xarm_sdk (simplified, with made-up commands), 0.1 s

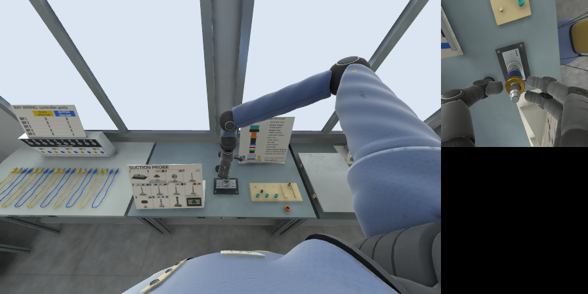R 600 -126 197, 0 1 -100, -88 47 0, 40, tips 0 -32 159, 15 30 160, -15 30 160. Base. Head -9 48. Camera 136 -18 946, 66 -10 -75, -16 -99 0
arm.set_servo_cartesian([600.3, -126.4, 197.3, 179.7, 0.3, -117.8])
arm.set_gripper_position(221)
arm.move_thumb(0.0, -32.0, 158.6)
arm.move_index(15.2, 30.2, 160.2)
arm.move_middle(-15.2, 30.2, 159.8)
base.move(0.0, 0.0, 0.0)
head.move(-9.0, 48.1)

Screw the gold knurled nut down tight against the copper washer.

arm.set_servo_cartesian([599.8, -126.2, 197.2, 179.7, 0.3, -93.3])
arm.set_gripper_position(224)
arm.move_thumb(0.0, -31.8, 158.9)
arm.move_index(15.2, 30.1, 160.1)
arm.move_middle(-15.2, 30.9, 159.6)
